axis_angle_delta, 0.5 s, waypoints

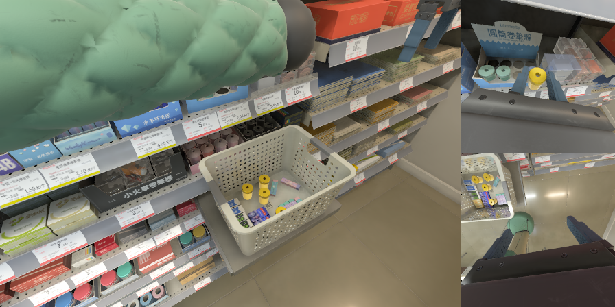R 572 -492 1377, 0 0 -100, 0 -100 0, 110. L 799 -200 1367, 83 -36 -42, -40 -92 0, 37. Camera 417 97 1533, 61 -39 -69, -58 -82 -5

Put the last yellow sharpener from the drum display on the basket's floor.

right position: 0.2 0.0 -0.1; rotation: 0.28 0.93 0.23 0.1
left position: -11.6 -2.5 -9.1; rotation: 0.24 0.66 0.71 13.3; gripper: 3.5
